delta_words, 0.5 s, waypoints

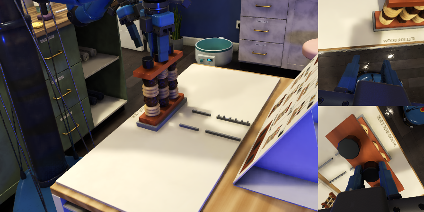R -24 357 901, -1 100 0, -57 -1 82, 30. L -75 377 1080, 30 91 -30, -71 0 -70, 41. Base. Camera 559, -4 50 86, 100 7 0

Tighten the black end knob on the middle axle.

R right 1 away 1 cw 33 tipright 1 open 15 L right 0 tipaway 0 B500500500
